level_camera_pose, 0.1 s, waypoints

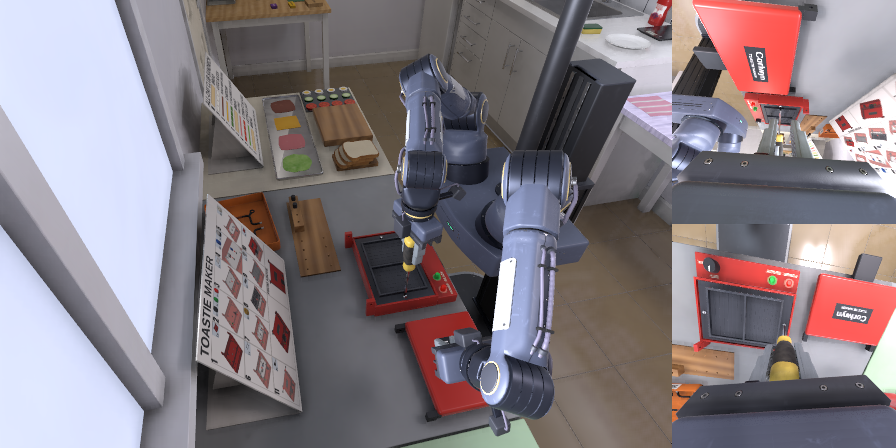R 161 675 621, 2 100 1, 44 0 -90, 29. L 197 684 403, -14 71 69, -98 0 -20, 18. Base. Camera 1691, -1 69 73, 100 1 0
R540669405502600501544500410029 L549671351486571569402500480018 B500500500

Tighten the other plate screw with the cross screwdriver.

R540670405502600501543500410000
